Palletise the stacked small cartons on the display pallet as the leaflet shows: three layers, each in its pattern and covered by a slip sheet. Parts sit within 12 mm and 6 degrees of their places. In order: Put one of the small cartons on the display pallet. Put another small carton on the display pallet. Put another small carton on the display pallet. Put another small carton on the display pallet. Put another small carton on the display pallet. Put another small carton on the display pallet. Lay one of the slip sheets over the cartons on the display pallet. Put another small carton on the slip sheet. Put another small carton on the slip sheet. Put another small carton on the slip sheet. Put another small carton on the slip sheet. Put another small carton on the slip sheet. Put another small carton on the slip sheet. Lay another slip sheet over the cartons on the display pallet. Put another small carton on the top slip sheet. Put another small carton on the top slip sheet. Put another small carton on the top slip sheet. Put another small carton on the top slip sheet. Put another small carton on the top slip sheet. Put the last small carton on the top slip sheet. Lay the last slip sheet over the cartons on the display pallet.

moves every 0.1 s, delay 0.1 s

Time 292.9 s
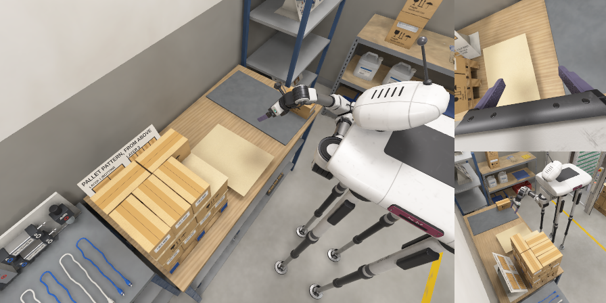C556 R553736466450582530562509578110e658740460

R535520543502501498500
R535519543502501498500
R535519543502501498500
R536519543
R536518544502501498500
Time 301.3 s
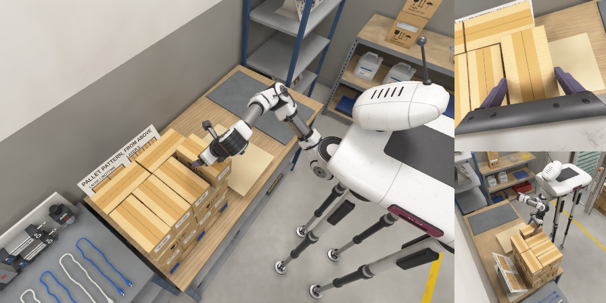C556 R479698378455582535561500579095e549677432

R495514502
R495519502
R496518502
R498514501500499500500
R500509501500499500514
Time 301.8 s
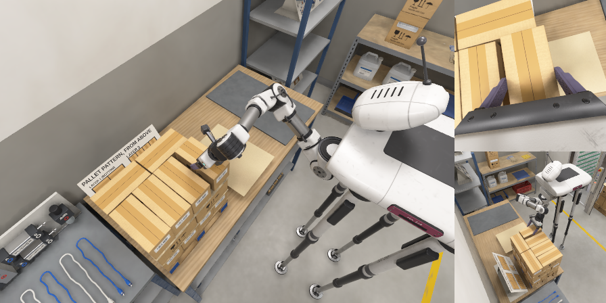C556 R477705379455582535561500579095e548679434

R501504500500500500505
hold
hold
hold
hold
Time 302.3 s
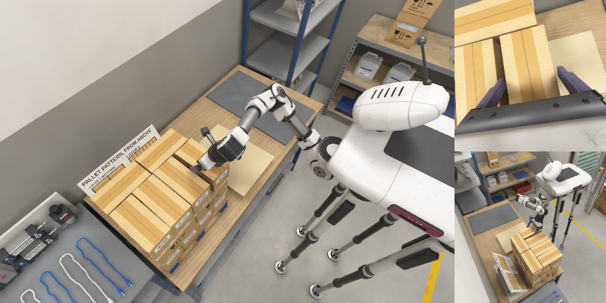C556 R477707379455582535561500579102e547680435

R500499501499500501500
R500496501495500504500
R500492500491500507500
R500489500488500509500
R499490500488500509500
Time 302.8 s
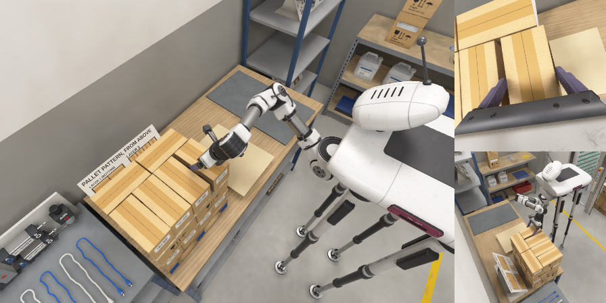C556 R477706379450582530561508579100e549681438

R497494496492500506500
R494498492
R494500491
R496500494
R498500498
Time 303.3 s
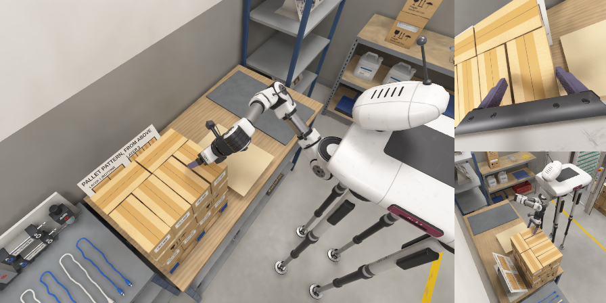C556 R475703376443580520559523577100e550683440

hold
hold
hold
R500495501
R501488501
R502478500500499500500e500495496
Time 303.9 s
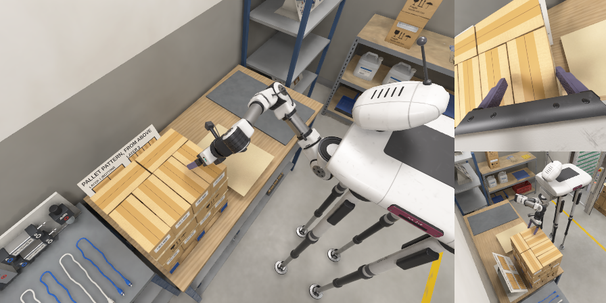C556 R475702376443580520559523577100e550682439

R502472497499497499500
R503471492496493498500
R505474488493488497460
R506479484491485497460
R506483481491484497460
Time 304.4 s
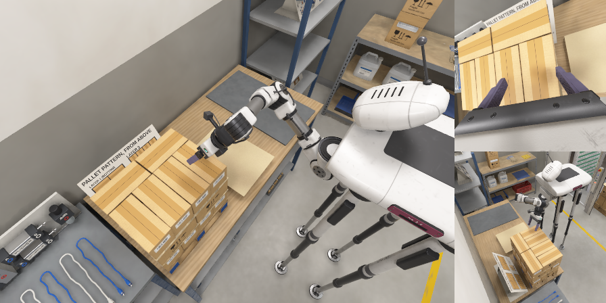C556 R477688373444583508550526583100e549682438

R506490476491484496500
R507496472491484496460
R508501470491484496460
R508503470491484497460
R509503470490483497466
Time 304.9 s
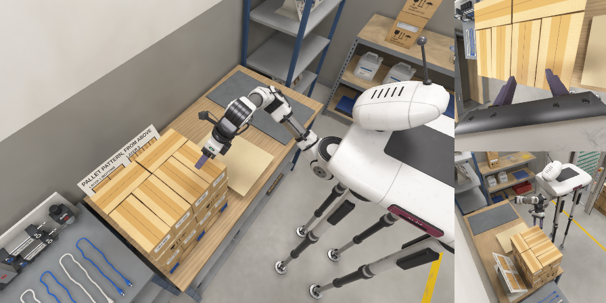C556 R480685361450585481529536588060e545686437

R510502471490483496500e484521494
R509503474491485496500e484520493
R508506476493487497500e487517494
R507509480495490498500e490515496
R506512484496493498500
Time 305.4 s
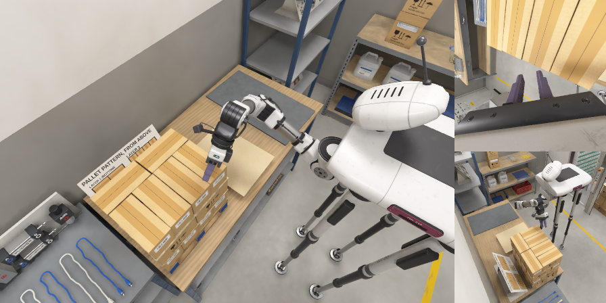C556 R485686347464582456507549587026e537696435

R503508491
R501503497
hold
hold
hold
